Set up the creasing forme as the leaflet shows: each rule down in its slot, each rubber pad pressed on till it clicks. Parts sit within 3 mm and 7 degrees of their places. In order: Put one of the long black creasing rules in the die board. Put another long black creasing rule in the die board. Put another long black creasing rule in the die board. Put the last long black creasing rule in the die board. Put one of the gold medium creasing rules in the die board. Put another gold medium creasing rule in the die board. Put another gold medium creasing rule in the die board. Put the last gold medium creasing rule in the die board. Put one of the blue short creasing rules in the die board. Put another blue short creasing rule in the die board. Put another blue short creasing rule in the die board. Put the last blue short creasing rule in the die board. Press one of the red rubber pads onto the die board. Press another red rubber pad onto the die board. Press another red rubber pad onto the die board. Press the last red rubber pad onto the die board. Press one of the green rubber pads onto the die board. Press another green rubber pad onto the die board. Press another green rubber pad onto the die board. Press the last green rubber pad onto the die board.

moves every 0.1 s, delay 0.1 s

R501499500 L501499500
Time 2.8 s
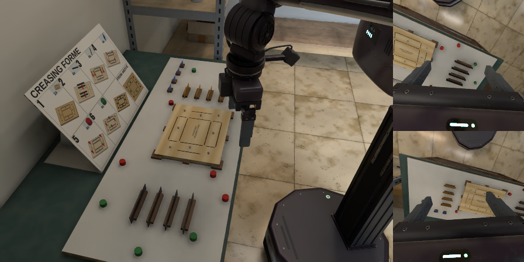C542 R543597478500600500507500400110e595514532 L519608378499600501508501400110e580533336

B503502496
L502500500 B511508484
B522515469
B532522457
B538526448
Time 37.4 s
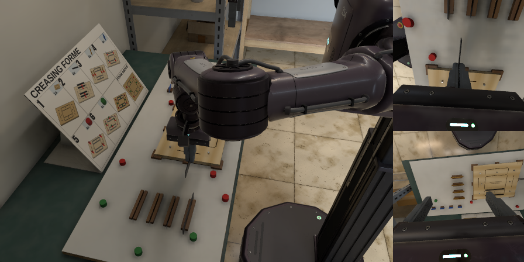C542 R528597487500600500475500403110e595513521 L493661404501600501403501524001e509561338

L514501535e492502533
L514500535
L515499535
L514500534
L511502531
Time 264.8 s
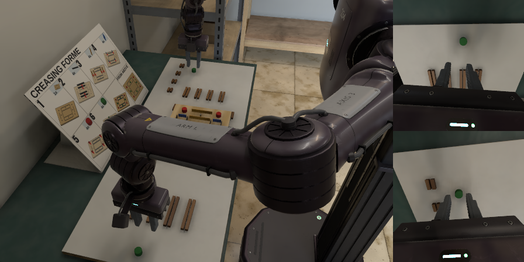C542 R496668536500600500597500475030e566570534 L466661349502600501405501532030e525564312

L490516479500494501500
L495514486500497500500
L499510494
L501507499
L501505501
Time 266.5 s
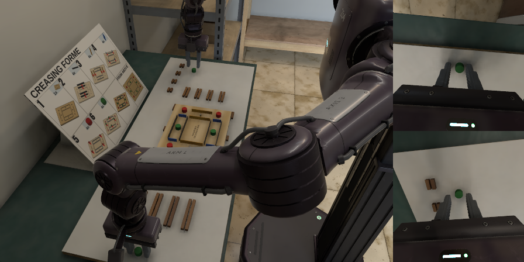C542 R496668536500600500597500475030e566570534 L462673341502600501403501525030e523569313

hold
hold
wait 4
L501499501
L501499502
hold
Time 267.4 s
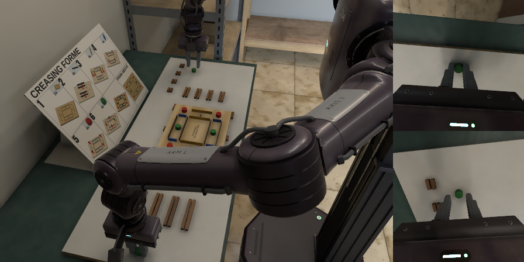C542 R496668536500600500597500475030e566570534 L462673341502600501403501525017e523569313

hold
hold
L502494500
L502487500
L502481504
L504477509
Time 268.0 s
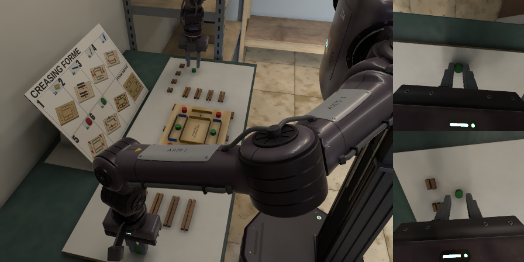C542 R496668536500600500597500475030e566570534 L462671341501600501403501525017e524568313

L507477518
L511480527
L513488533
L514496536
L515500537
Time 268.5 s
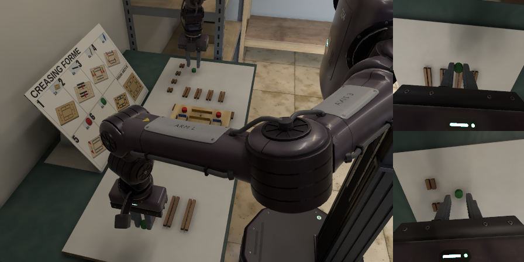C542 R496668536500600500597500475030e566570534 L467660353501600501403501525017e524565313

L514500537
L514499536
L514499536e487499517
L515499536
L515498536
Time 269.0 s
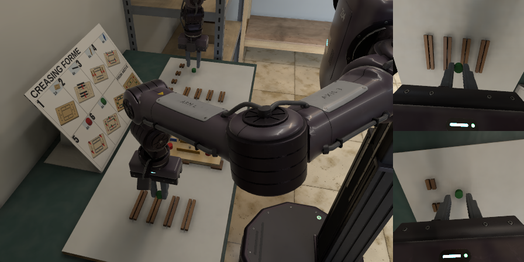C542 R496668536500600500597500475030e565570534 L474660373501600501403501525017e518565319

L515498536
L514498536e486495526
L514498536e486490528
L513497535
L513498535
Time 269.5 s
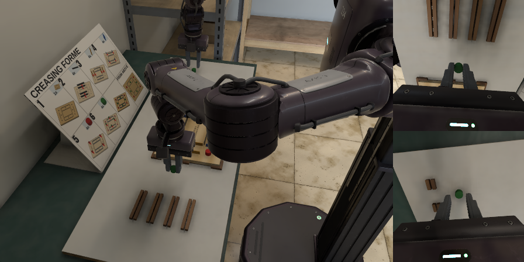C542 R496668536500600500597500475030e565569534 L482660394501600501403501525017e512563331

L513500535
L513500536e490500532
L513500534e492496533
L512503529e494495531
L509506523
